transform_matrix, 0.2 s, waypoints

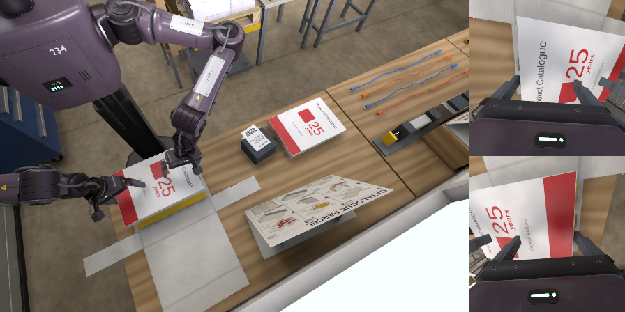R 430 -28 141, 0 32 -95, -1 -95 -32, 110. L 431 172 146, -1 -31 -95, 1 -95 31, 110. Base. Camera 773 217 908, -36 19 -91, 46 89 1
right matrix: 1.000 -0.007 0.000 0.430 -0.007 -0.947 0.322 -0.028 -0.002 -0.322 -0.947 0.141; gripper: 0.110
left matrix: 1.000 0.005 -0.005 0.431 0.003 -0.949 -0.314 0.172 -0.007 0.314 -0.949 0.146; gripper: 0.110
base: 0.000 0.000 0.000

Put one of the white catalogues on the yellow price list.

right matrix: 1.000 -0.002 0.004 0.430 -0.004 -0.928 0.374 -0.012 0.003 -0.374 -0.928 0.147
left matrix: 1.000 -0.004 -0.002 0.432 -0.005 -0.930 -0.368 0.159 -0.001 0.368 -0.930 0.150
base: 0.000 -0.001 0.000
